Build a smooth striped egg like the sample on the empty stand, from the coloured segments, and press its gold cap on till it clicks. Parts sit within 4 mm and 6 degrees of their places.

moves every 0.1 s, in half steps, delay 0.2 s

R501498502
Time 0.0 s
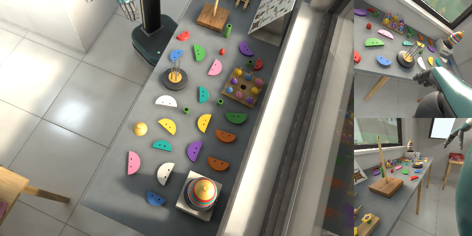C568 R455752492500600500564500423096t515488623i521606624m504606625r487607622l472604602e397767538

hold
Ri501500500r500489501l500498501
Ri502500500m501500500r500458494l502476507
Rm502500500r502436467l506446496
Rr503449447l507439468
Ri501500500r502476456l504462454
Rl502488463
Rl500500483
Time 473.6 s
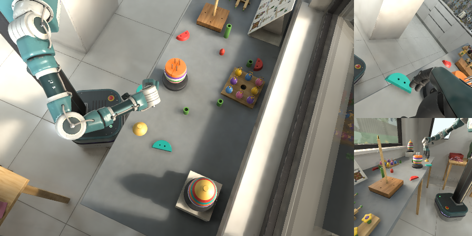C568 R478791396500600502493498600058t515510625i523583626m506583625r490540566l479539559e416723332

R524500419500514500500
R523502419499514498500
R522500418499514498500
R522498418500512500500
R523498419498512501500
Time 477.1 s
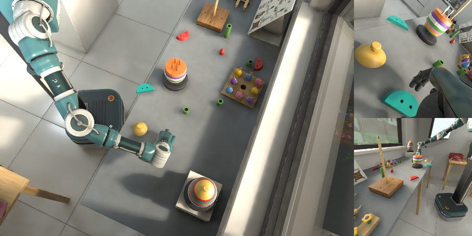C568 R496806340500600501522499597058t515510625i523583626m506583625r490540566l479539559e423725337

R496506502
R497506503
R497506503
R497504503
hold
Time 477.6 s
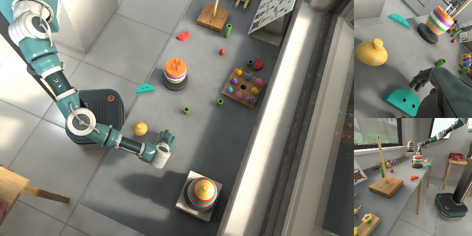C568 R496809340500600502522498597058t515510625i523583626m506583625r490540566l479539559e424726338

R496500502
R496500502
hold
hold
Rt500502500i500498500m500497501
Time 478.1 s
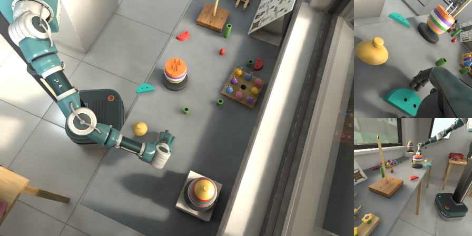C568 R496810340500600501522499597058t515510625i523583626m506583625r490540566l479539559e425727339

Rt500508500i500492500m500492501
Rt500502500i500499500m500499500
Rt500506499i500497499m500498499r500500498l500501499
Rt500502500i500496500m500495500r500499500l500501500
Rt500504500m500495500r500500501
Rt500504500i500496500m500495500r500500501l500500501
Rt500501500i500499500m500499500
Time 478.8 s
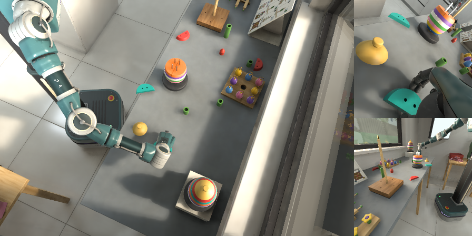C568 R496810340500600501522499597047t515516624i523578625m506578625r490540565l479539559e425727339

Rt500505499i500498499m500497499r500500498l500500499
Rr500500497l500500497
Rt500506499i500497499m500496499
Ri500497500r500500497l500500498
Rr500500497l500500498
Rl500501498
hold
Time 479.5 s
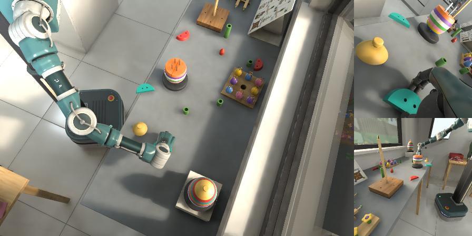C568 R496810340500600501522499597041t515518624i524574625m506574625r490540563l479540557e425727339

Rr500501498l500501498
hold
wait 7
R497498508500496500500
R498498514500490500500
R497498521500486500500
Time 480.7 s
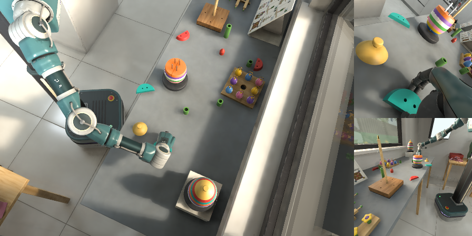C568 R496810340500600501522499598041t515518624i524574625m506574625r490541559l478541553e425727339

R495498527500482500500
R493498532500478500500
R491498537499474498500
R491498539499472498500
R491498537500472500500
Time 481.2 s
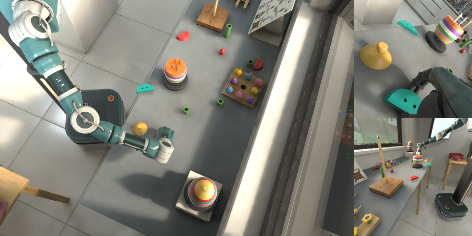C568 R495810348500600502503498600041t515518624i524574625m506574625r490541559l478541553e427727341

R492498536500470500500
R493498538500470500500
R491498537500472500500
R490498535500472500500
R489498534500472500500
